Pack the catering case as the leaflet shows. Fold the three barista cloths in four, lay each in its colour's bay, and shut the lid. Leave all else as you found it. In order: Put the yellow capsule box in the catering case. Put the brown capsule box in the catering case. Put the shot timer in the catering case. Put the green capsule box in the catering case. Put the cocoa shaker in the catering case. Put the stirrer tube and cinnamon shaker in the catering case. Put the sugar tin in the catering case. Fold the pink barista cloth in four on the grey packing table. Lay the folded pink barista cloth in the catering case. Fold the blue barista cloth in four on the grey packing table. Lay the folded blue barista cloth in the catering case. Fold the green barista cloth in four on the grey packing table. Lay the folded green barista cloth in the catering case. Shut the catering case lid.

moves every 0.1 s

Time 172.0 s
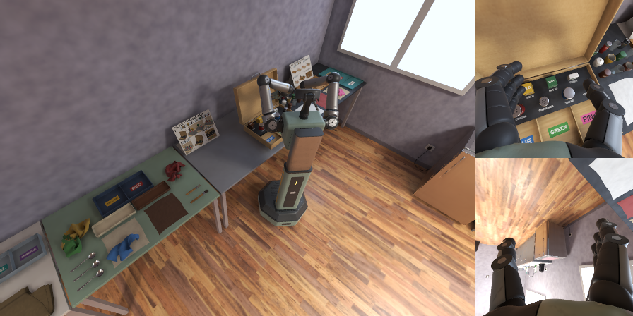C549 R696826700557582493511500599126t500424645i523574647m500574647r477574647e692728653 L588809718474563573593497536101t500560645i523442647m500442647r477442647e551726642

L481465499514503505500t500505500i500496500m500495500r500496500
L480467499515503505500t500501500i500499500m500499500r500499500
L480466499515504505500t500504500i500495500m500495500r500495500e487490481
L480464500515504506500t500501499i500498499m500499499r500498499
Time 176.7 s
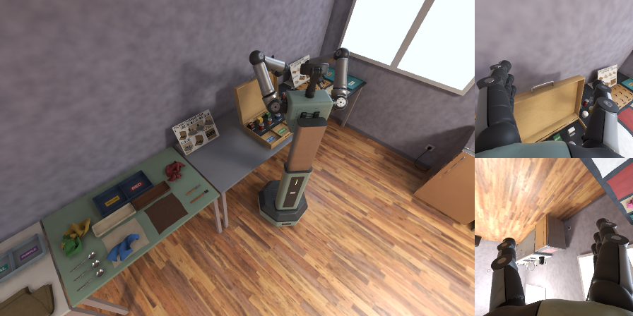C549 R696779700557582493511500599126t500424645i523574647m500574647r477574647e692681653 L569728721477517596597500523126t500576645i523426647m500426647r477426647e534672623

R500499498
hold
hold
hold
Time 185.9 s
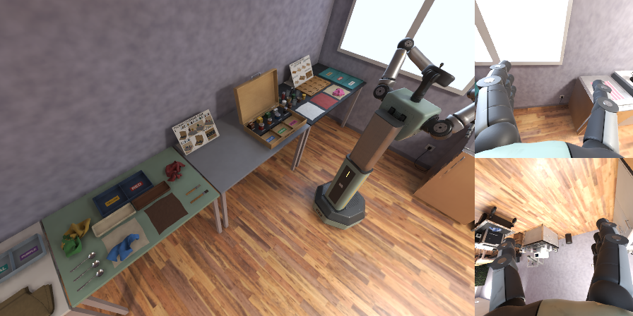C549 R939779549515582445597500526126t500424645i523574647m500574647r477574647e890681531 L912728675581517556557500418126t500576645i523426647m500426647r477426647e809671669

B555518578
B556519578
B555519577
B556519579
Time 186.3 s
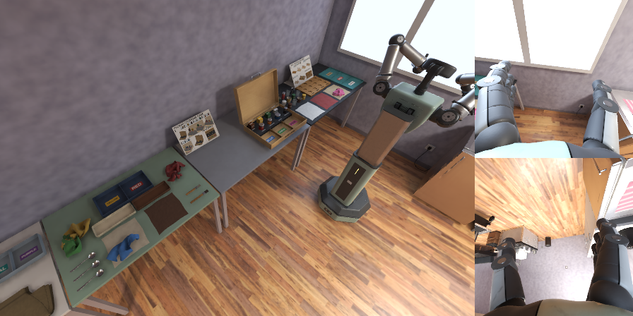C549 R957779603527582450588500548126t500424645i523574647m500574647r477574647e913681573 L900728719565517574575500434126t500576645i523426647m500426647r477426647e801671688

B557519580
B556518579
B556518579
B556518578
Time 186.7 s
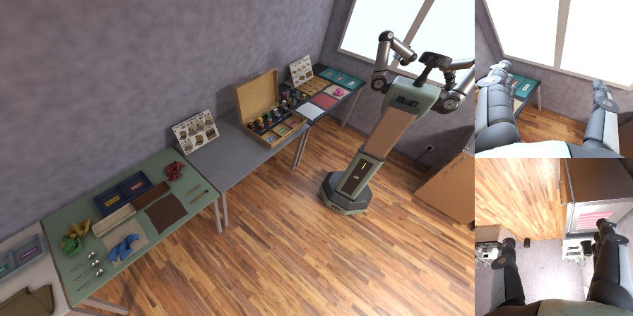C549 R961778661539582458573500568126t500424645i523574647m500574647r477574647e926680621 L878728759545517588589500454126t500576645i523426647m500426647r477426647e789671705

B555518577
B554518576
B554518575
B553518574
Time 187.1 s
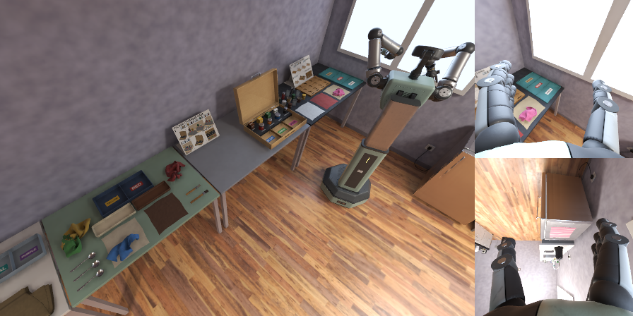C549 R951778715547582468555500583126t500424645i523574647m500574647r477574647e927680669 L848728792524517596597500476126t500576645i523426647m500426647r477426647e774671719

B551517572
B550516571
B549515569
B548515567
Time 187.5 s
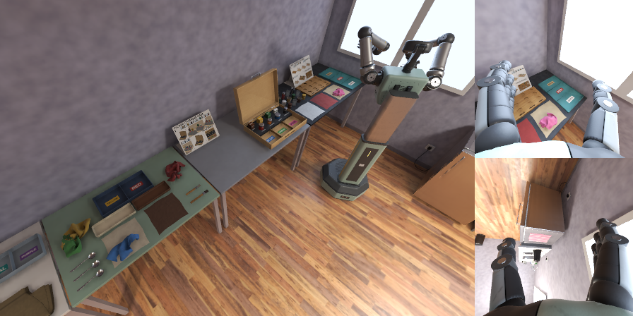C549 R932778762553582479536500593126t500424645i523574647m500574647r477574647e918680712 L814728814503517598600500497126t500576645i523426647m500426647r477426647e757671728

B545515563
B544514561
B542513558
B540512555
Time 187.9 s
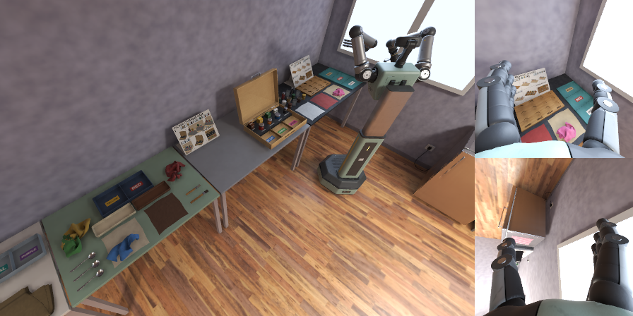C549 R907778798556582489519500598126t500424645i523574647m500574647r477574647e902680747 L782728828484517597599500516126t500576645i523426647m500426647r477426647e742671733

B537512552
B534510548
B532509545
B530509542
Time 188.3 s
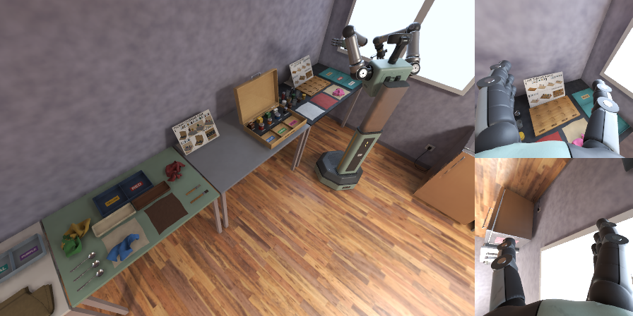C549 R883778823557582497504500600126t500424645i523574647m500574647r477574647e885680773 L755728834470517594595500530126t500576645i523426647m500426647r477426647e729671734

B528508538
B525507534
B522506530
B518505526
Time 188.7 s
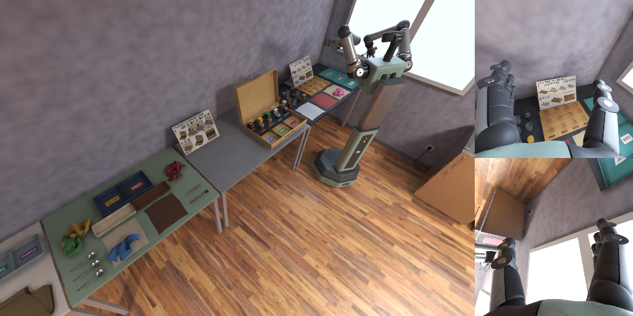C549 R865778838557582503494500600126t500424645i523574647m500574647r477574647e871680789 L736728837461517590592500540126t500576645i523426647m500426647r477426647e720671734

B515504522
B513504518
B511503514
B507502509
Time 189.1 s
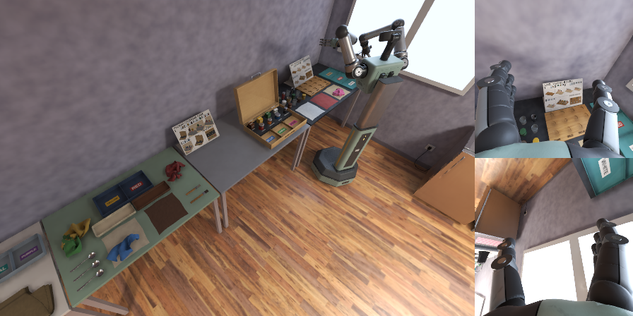C549 R855778845557582506489500599126t500424645i523574647m500574647r477574647e863680797 L727728837456517588590500544126t500576645i523426647m500426647r477426647e715671734

B504501505
hold
hold
hold
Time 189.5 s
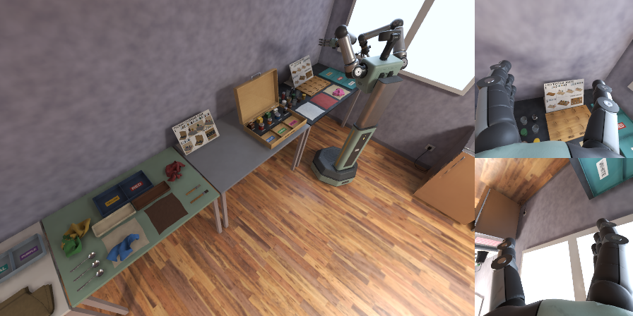C549 R854778846557582506488500599126t500424645i523574647m500574647r477574647e861680799 L726728837456517588589500545126t500576645i523426647m500426647r477426647e714671734

hold
hold
hold
R500501499 L500501499
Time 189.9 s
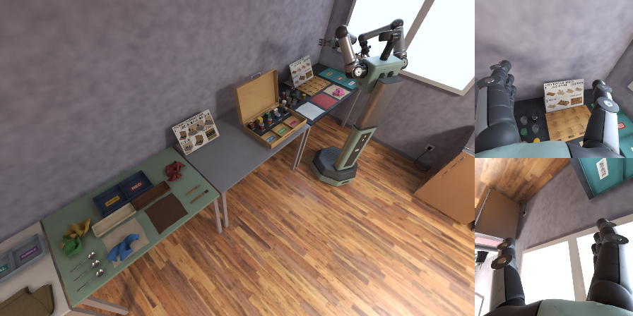C549 R854778846557582506488500599126t500424645i523574647m500574647r477574647e861681799 L726728837456517588589500545126t500576645i523426647m500426647r477426647e714671734

R501505498e498507501 L501505498e499507502
R501511498e498514501 L502511498e499514501
R501517498e498520501 L501517498e499520501
R501522499e498523503 L501522499e500522504
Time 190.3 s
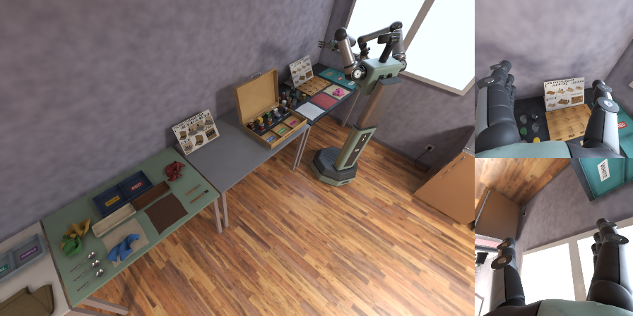C549 R854785845557582507488500599126t500424645i523574647m500574647r477574647e861685799 L726734837456517588589500545126t500576645i523426647m500426647r477426647e714676734

R501526499e498525504 L501526499e501523506
R500524499e498524503 L500523499e500522504
R500520499e498522502 L500520498e499522502
R501518499e499521501 L501518498e499521501
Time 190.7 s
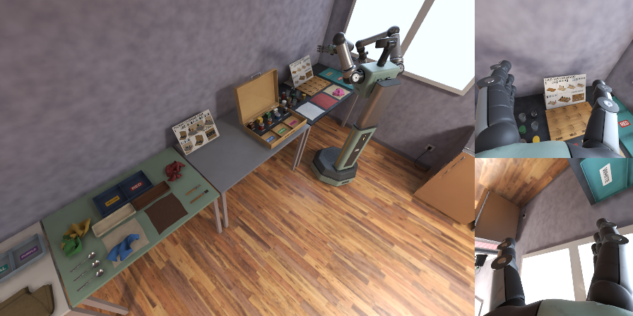C549 R854795846557582506488500599126t500424645i523574647m500574647r477574647e861695800 L726745837456517588589500545126t500576645i523426647m500426647r477426647e714686735

R501519498e499522501 L501518498e499522501
R501519498e498522501 L501518498e499522501
R500519499e498522501 L501519498e499522502
R500520499e498522501 L501520499e499522502
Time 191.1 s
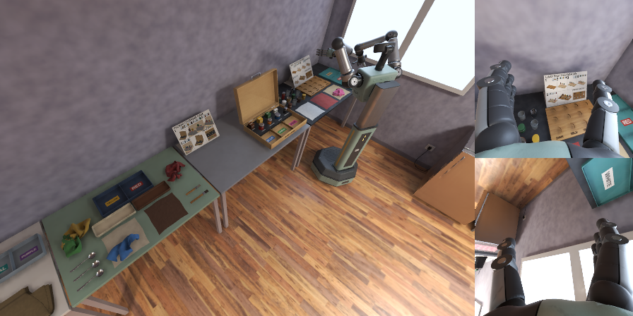C549 R854804845557582506488500599126t500424645i523574647m500574647r477574647e861704800 L726754837456517588589500545126t500576645i523426647m500426647r477426647e714695735

R500519499e498521501 L501519499e499521501
R501519499e498521501 L500519499e499521501
R501517499e498520500 L501517498e499521500
R501513498e498519498 L501513498e498521497
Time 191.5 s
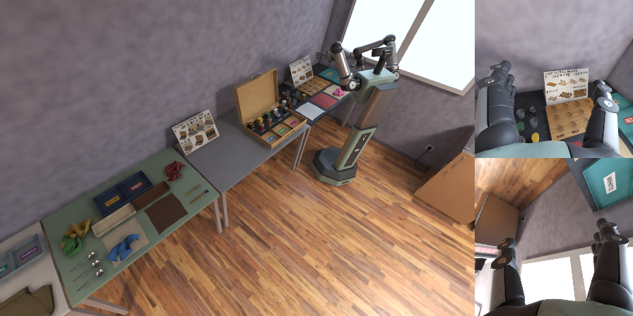C549 R854812846557582506488500599126t500424645i523574647m500574647r477574647e861713799 L726762837456517588589500545126t500576645i523426647m500426647r477426647e714703735

R500506498 L501506498e498513498
hold
hold
R501501499
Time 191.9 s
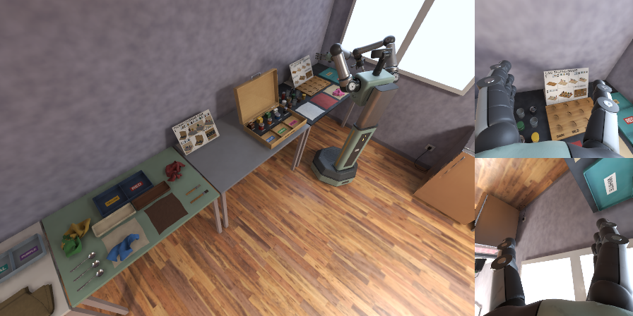C549 R854813845557582507488500599126t500424645i523574647m500574647r477574647e861715799 L726763837456517588589500545126t500576645i523426647m500426647r477426647e714706734

hold
Rt500501500i500499500
R499501499499498501500m500499500r500499500
R497503500498494501500
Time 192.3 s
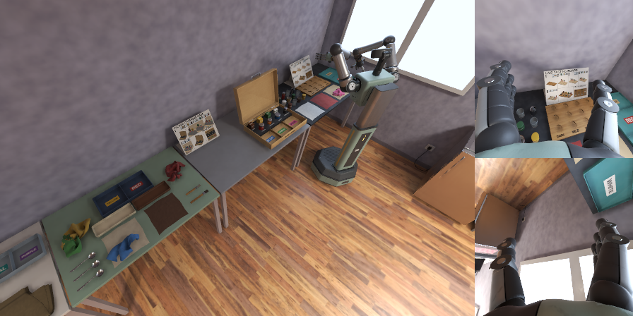C549 R854814846556583507486501599126t500425645i523573647m500574647r477574647e861715799 L726763837456517588589500545126t500576645i523426647m500426647r477426647e714706734

R494505501497490502500t500501500
R491507502496486503500t500505502i500498501m500498501r500498501
R490508503495484504500t500501500i500499500m500499500r500499500
R491509503494484504500t500503501m500498500r500498500
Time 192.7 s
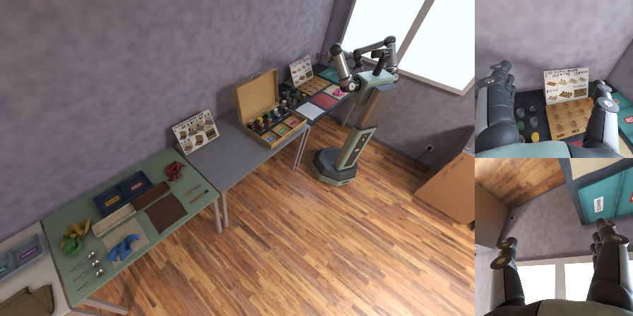C549 R849817847550586512465507593126t500427646i523572648m500572647r477572647e863716799 L726763837456517588589500545126t500576645i523426647m500426647r477426647e714706734

R491509503494484504500t500499499i500500499m500500499r500500499
R491508503495483504500t500500499i500501499
R490507503495483504500t500502500i500499500m500499500r500499500e504500500
R490508503495484504500t500500499i500499500r500499500e505503503
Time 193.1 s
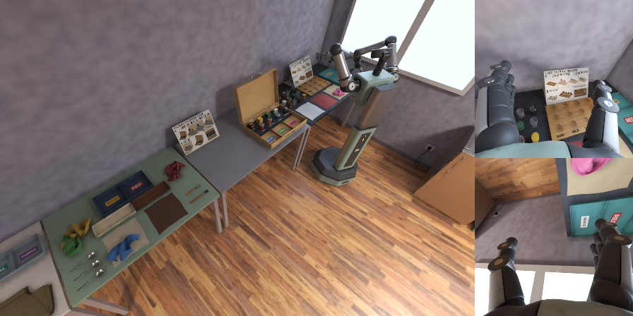C549 R845821849542589516442512581126t500428646i523572647m500571647r477571647e866716800 L726763837456517588589500545126t500576645i523426647m500426647r477426647e714706734

R490509504495484504500t500503499i500496500m500496500r500496500e510509509
R490509505494483504500t500501500i500499500m500499500r500499500e514514512
R490508505494483504500t500506502i500498501m500497501r500497501e511512510
R490508504495484504500t500501500i500499500m500499500r500498500e509510508
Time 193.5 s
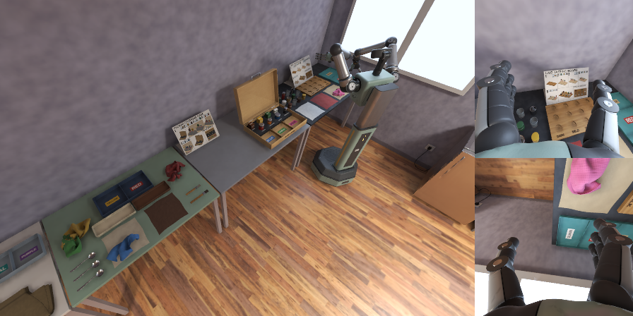C549 R840825852532593518423515562120t500431646i523570647m500569647r477569647e871720803 L726763837456517588589500545126t500576645i523426647m500426647r477426647e714706734

R489507504495484504500t500503500i500496500m500496500r500496500e508510508
R490508503494484504500t500502499i500497499e508512508
R490508503495484504500t500502499i500497499m500497499r500497499e510514510
R490509504495483504500t500499500i500501500m500501500r500501500e510516511
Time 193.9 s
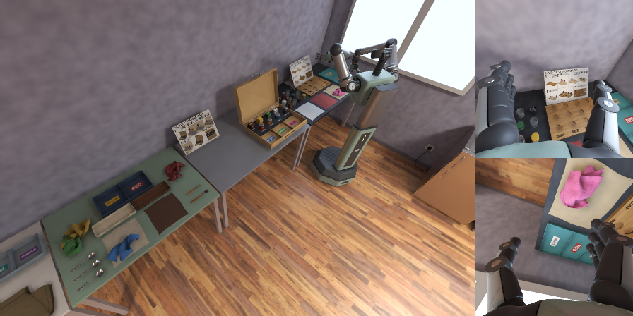C549 R835829853523596517409514540113t500434645i523565647m500564647r477564647e875725807 L726763837456517588589500545126t500576645i523426647m500426647r477426647e714706734

R491509505495483504500t500503501i500499501m500498501r500498501e508514510
R490509504494484504500t500501500i500497500m500498500r500498500e505514508
R490508504494484504500t500504500m500496500r500496500e506516509
R492508504495484504500t500503499m500497499e507518510
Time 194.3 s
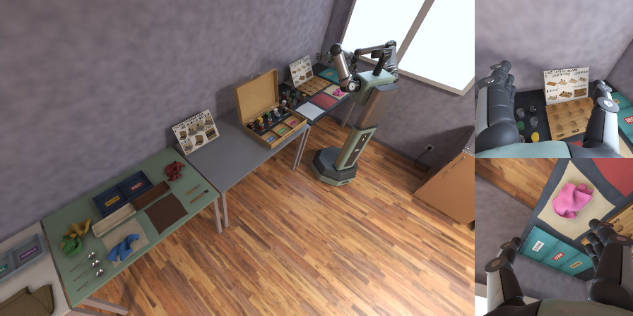C549 R830833856513598512402512515109t500436646i523563647m500562647r477562647e878731811 L726763837456517588589500545126t500576645i523426647m500426647r477426647e714707734

R492508505495484504500t500500499i500501500m500501500r500501500e505515509
R492508505495483504500t500503500i500499500m500499500r500499500
R490508504495483504500t500499500m500499500
R491509504495484504500t500503500i500496500m500496500r500497500e498516508
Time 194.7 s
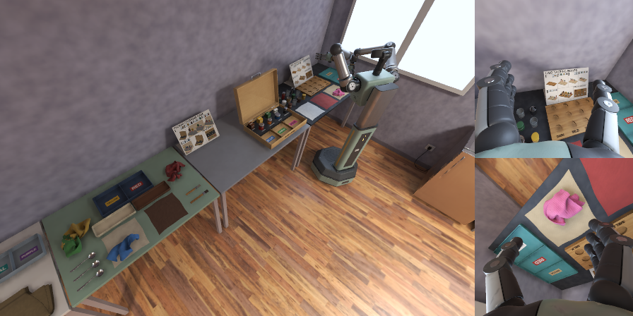C549 R826837858505600506401506489107t500437645i523562647m500561647r477561647e880736813 L726763837456517588589500545126t500576645i523426647m500426647r477426647e714706734

R491508503495485503500t500501500i500501500m500501500r500501500e498517508
R493507503495487503500t500504500i500499500m500499500r500499500 L500499499
R494504502497490503500t500500499i500499500m500499500
R496503501498493502500t500499500i500501500m500501500r500501500
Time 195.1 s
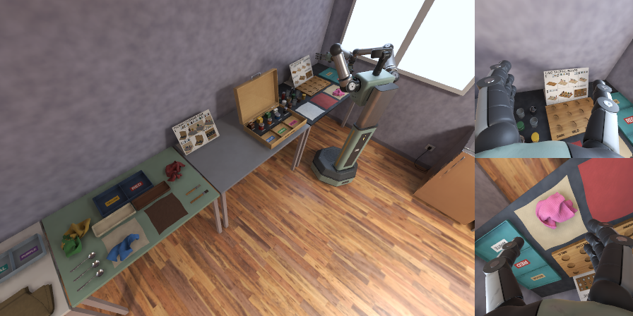C549 R823840860500600501404501471103t500439645i523561647m500560647r477560647e879741816 L726763837456517588589500545126t500576645i523426647m500426647r477426647e714706734

R498501500t500503500i500498500m500498500r500498500
R499500499500499500500t500501500i500499500m500499500r500499500
Rt500501500i500500499m500500499r500501500
Rt500505500i500498500m500498500r500498500
Rt500500499i500499500m500499500r500499500
Rt500501500r500499500
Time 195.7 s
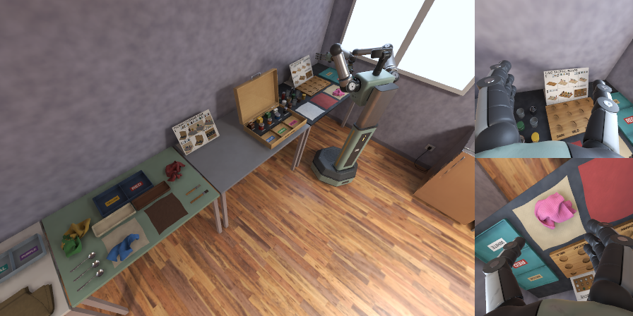C549 R822841860500600500405500469099t500442645i523559647m500558647r477559647e878741816 L726763837456517588589500545126t500576645i523426647m500426647r477426647e714706734

Rt500504501i500496501m500496501r500498501
R499498499t500499500i500499500m500499500r500501500
Rt500503501i500498500m500498500r500498500
Rt500497499i500500499m500501499r500499499
hold
Ri500501500
Rt500498500m500501500r500501500
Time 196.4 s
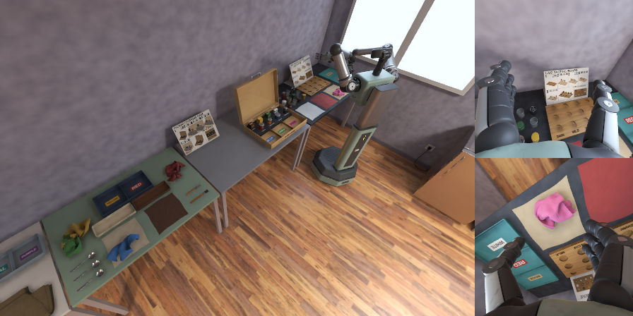C549 R822840860500600500405500469099t500441645i523558646m500557646r477557647e878741816 L726763837456517588589500545126t500576645i523426647m500426647r477426647e714706734

Rt500496501i500509500m500503501r500508499
Rt500493502i500521496m500509501r500524495
Rt500490502i500533490m500511501r500536489
Rt500490501i500533486m500512500r500534486
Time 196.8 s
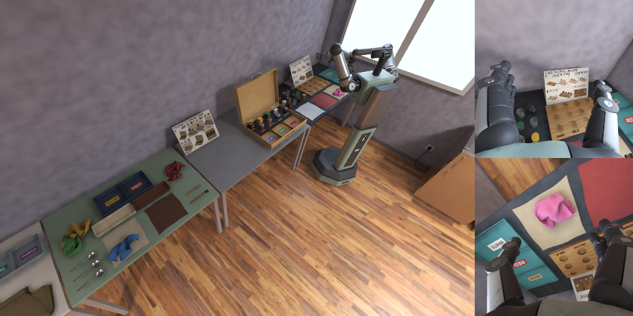C549 R822840860500600500405500469118t500432646i523583642m500567647r477585641e878741816 L726763837456517588589500545126t500576645i523426647m500426647r477426647e714706734

Rt500490499i500523488m500509500r500523487
Rt500493498m500505499r500512491
Ri500507494
Rt500498499i500505496
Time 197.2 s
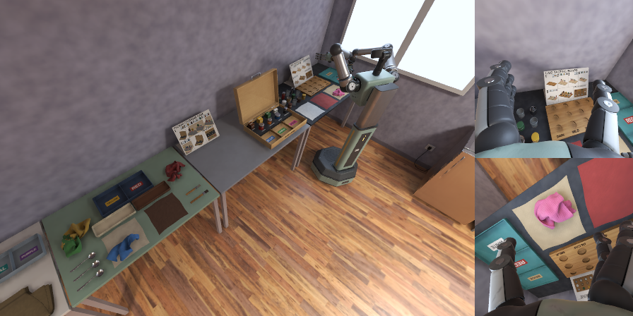C549 R822840860500600500405500469126t500425645i523600631m500574647r477602630e878741816 L726763837456517588589500545126t500576645i523426647m500426647r477426647e714706734

R500500498t500501500m500498500
R501504497t500503501i500501499m500495502
R501508496500501500500t500507502i500496503m500490503r500496503
R501514495t500503500i500499500m500497500r500501500
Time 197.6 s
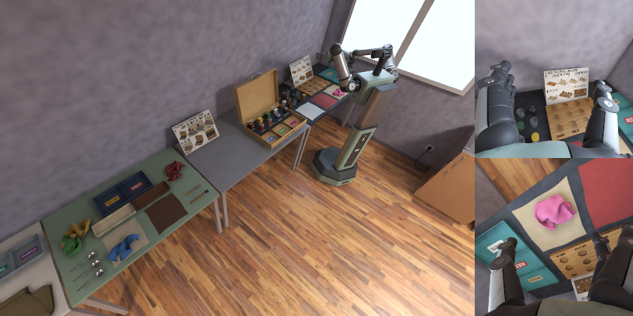C549 R822843859500600500405500470122t500428646i523600631m500568648r477600631e878742816 L726763837456517588589500545126t500576645i523426647m500426647r477426647e714706734

R500518495500502500500t500505499i500501499m500496499
R500519494t500502499m500500498
R500518494500502500500t500504499i500502499m500497499
R499519494500502500500t500506499m500497499
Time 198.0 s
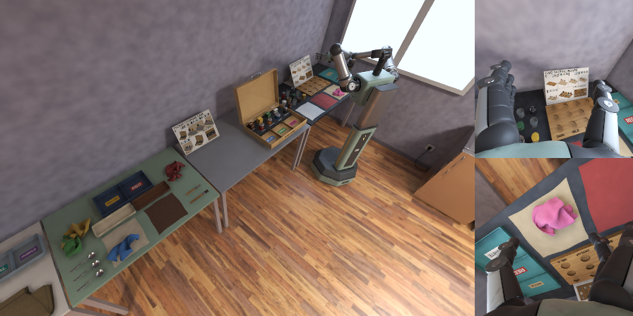C549 R822852857500600500404500473115t500433645i523603629m500565647r477602629e878747818 L726763837456517588589500545126t500576645i523426647m500426647r477426647e714706734

R499520494500502500500t500509500m500495500e501520506
R500520495500502500500t500510500m500493500
R500519496500502501500t500509500m500490500
R500518495501502500500t500507500m500489500
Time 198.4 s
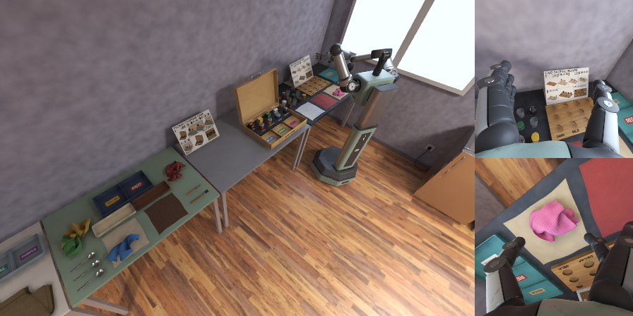C549 R822861855500600499403500476096t500443645i523603629m500556647r477602629e879754820 L726763837456517588589500545126t500576645i523426647m500426647r477426647e714707734

R500519494500502500500t500506500m500489500
R500519494500502500500t500506500m500490500
R502518494t500506500m500495500
R502518495501502500500t500507500m500495500
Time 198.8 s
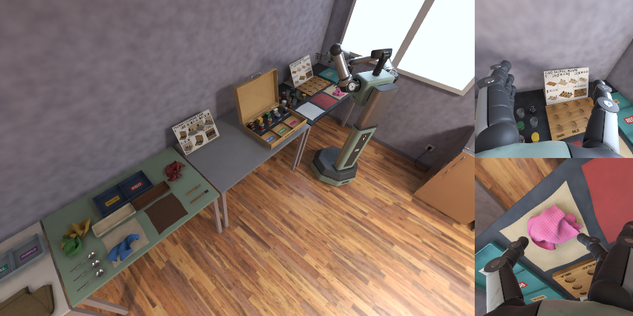C549 R822869853501600500402500478081t500448645i523603629m500546647r477602629e879759822 L726763837456517588589500545126t500576645i523426647m500426647r477426647e714707734

R501519495t500508500m500494500
R501518495500502501500t500508500m500491500
R501517495500502500500t500508500m500489500e496509502
R500516495500502500500t500508500m500494500
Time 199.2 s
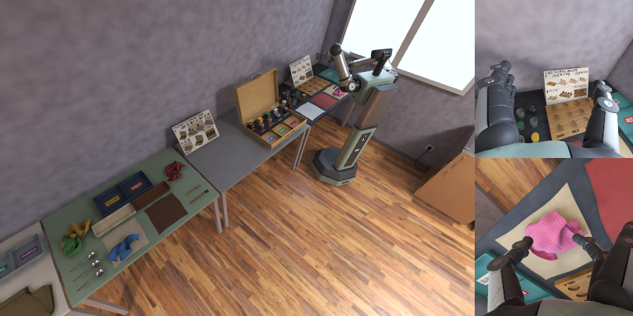C549 R822878851500600500402500481063t500456645i523603629m500537647r477602629e878764823 L726763837456517588589500545126t500576645i523426647m500426647r477426647e714707734

R500513495t500507500m500495500
R500509497t500508500m500495500
R500505498t500505500m500495500
R500502498t500505500
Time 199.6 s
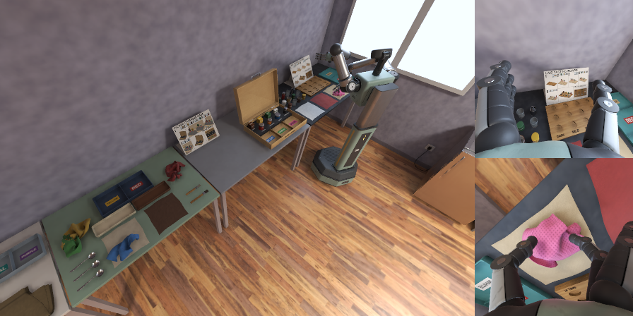C549 R822882850500600500402500482051t500463645i523603629m500532647r477602629e877767823 L726763837456517588589500545126t500576645i523426647m500426647r477426647e714707734

Rt500501499
R500499499500501500500t500505499i500499501m500493499r500498502
Rt500502500i500499500m500499500r500501500
Rt500503499m500496499
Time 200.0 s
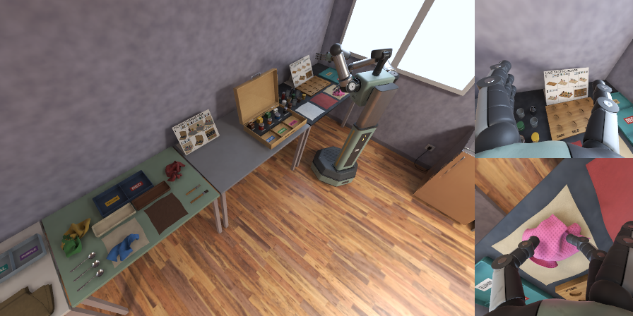C549 R822882850500600499402500483044t500467645i523601630m500528646r477603629e877767823 L726763837456517588589500545126t500576645i523426647m500426647r477426647e714707734

Rt500501500m500502500
R500501499t500502500i500504496m500501500
R500504499i500504496m500500501
R500507499t500501500m500499500r500501499
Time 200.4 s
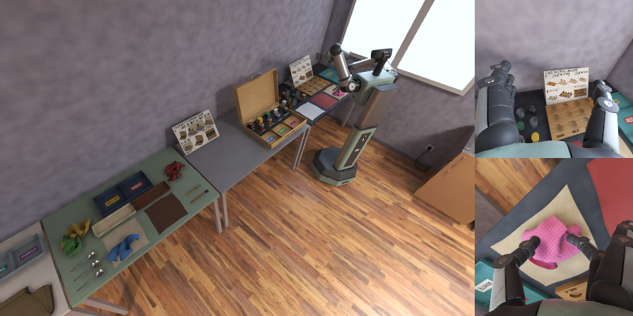C549 R822883850500600499402500483043t500468645i523599632m500529647r477601630e877768823 L726763837456517588589500545126t500576645i523426647m500426647r477426647e714707734

R501508498500501500500t500504500i500502498m500493499r500500499
R501509498t500501500i500504496m500498500r500501499
R501509499501501500500t500504500m500496500r500502498
R501510499501501500500t500505500
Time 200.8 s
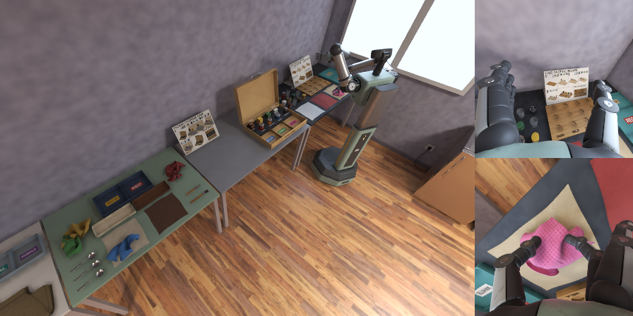C549 R822887850500600500401500484037t500471645i523598633m500525646r477600632e877771823 L726763837456517588589500545126t500576645i523426647m500426647r477426647e714707734

R501511498500501500500m500497500
R500511498500501500500t500505500
R500510499t500502499i500504496m500496499
R500510499500501500500t500506498i500502498m500490497r500500499e499513500 Le499500502
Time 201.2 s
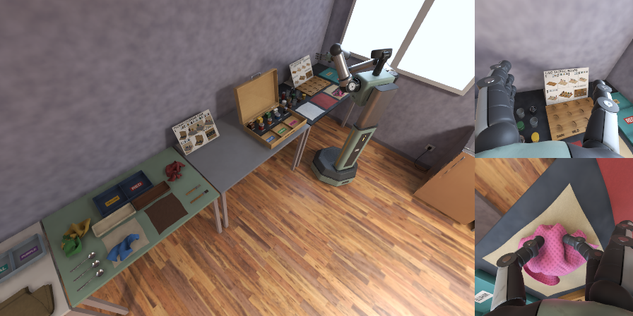C549 R822893850500600500401500485029t500475644i523598633m500521646r477600632e876774824 L726763837456517588589500545126t500576645i523426647m500426647r477426647e714707734

R500509499t500510497i500499501m500484495r500497503e499514500
R501507500i500496503m500485495r500494505e499511500
R500506500i500495504m500491498r500494505e497507500
R500505499t500503500i500494504m500498501r500494504
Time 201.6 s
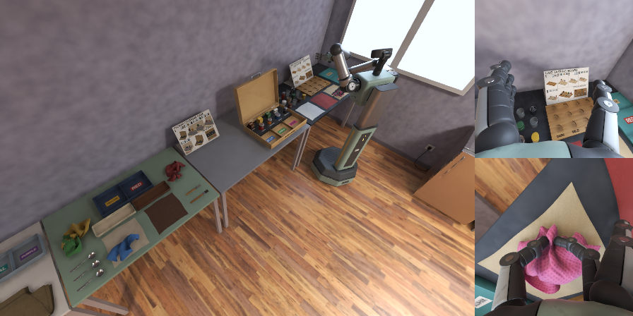C549 R822896850500600499401500486006t500484642i523594637m500507642r477593637e876779824 L726763837456517588589500545126t500576645i523426647m500426647r477426647e714706734

R500503499t500500501i500495503m500503502
Rt500499502i500498501m500504503r500499501
Ri500499500m500504503r500499501
R500500499t500498501m500504502r500500499
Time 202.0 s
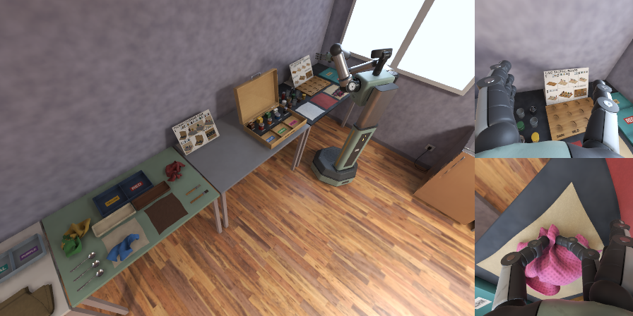C549 R822897850500600500401500486008t500484643i523589639m500510644r477591639e876779824 L726763837456517588589500545126t500576645i523426647m500426647r477426647e714706734

Rt500499501i500502499m500503502r500504497
Ri500505497r500507495
Ri500506496r500509493
Rt500498501i500505496m500504502r500508494
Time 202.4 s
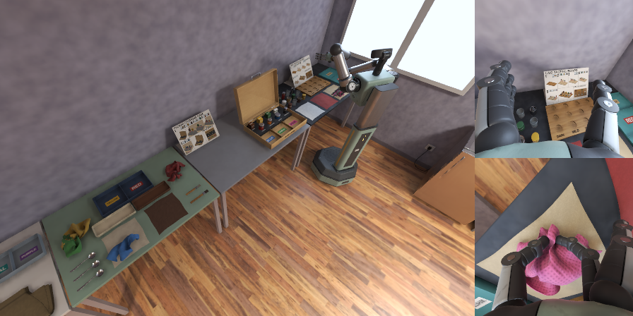C549 R822897850500600500401500486009t500484644i523594636m500510644r477596635e876779824 L726763837456517588589500545126t500576645i523426647m500426647r477426647e714706734

Ri500504497
Rt500497501i500504497m500506502r500503497
Rt500496501i500505496m500508502r500503497
Rt500495501i500505495m500510502r500504497
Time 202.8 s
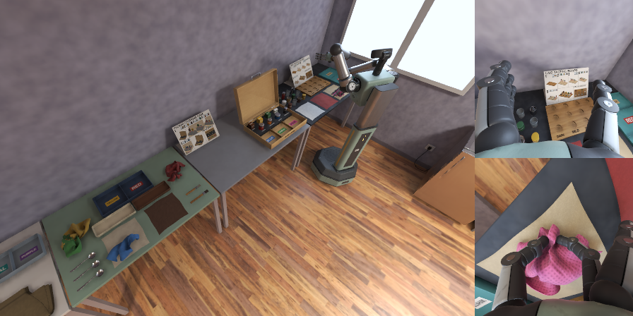C549 R822896850500600500401500486012t500483644i523599632m500512645r477600631e876779824 L726763837456517588589500545126t500576645i523426647m500426647r477426647e714706734

Rm500510502
Rt500495501m500510502
Rt500498501m500504502
Rt500502500i500500501m500496500r500498501
Rt500507498i500498502m500489497r500495504
